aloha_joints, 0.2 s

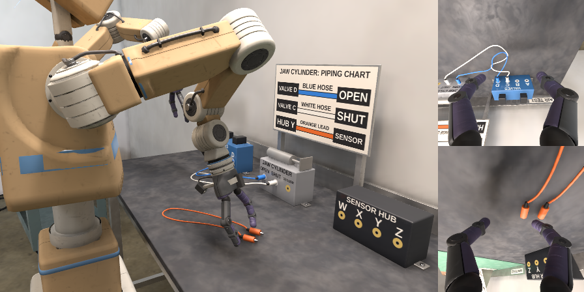R joints 113 13 -133 126 -69 -10 163, 346 -280 43, 21 -33 -92, 84 54 0, 76, tips 0 -46 146, 0 46 146. L joints 137 34 -118 113 -72 22 75, 409 262 230, 21 0 -98, 0 100 0, 92, tips 0 54 146, 0 -54 147. Torso joints 479. Base. Camera -38 -859 426, 46 85 -25, 88 -48 1
[2.395, 0.602, -2.065, 1.967, -1.254, 0.382, 1.309, 0.73, 0.000, 0.054, 0.146, 0.000, -0.054, 0.147, 1.980, 0.221, -2.325, 2.196, -1.206, -0.171, 2.852, 0.60, 0.000, -0.046, 0.146, 0.000, 0.046, 0.146, 0.479, 0.000, 0.000, 0.000]

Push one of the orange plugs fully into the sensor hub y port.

[2.395, 0.602, -2.065, 1.967, -1.254, 0.382, 1.309, 0.73, 0.000, 0.055, 0.146, 0.000, -0.054, 0.147, 1.961, 0.220, -2.333, 2.183, -1.203, -0.188, 2.847, 0.60, 0.000, -0.046, 0.147, 0.000, 0.046, 0.147, 0.479, 0.000, 0.000, 0.000]
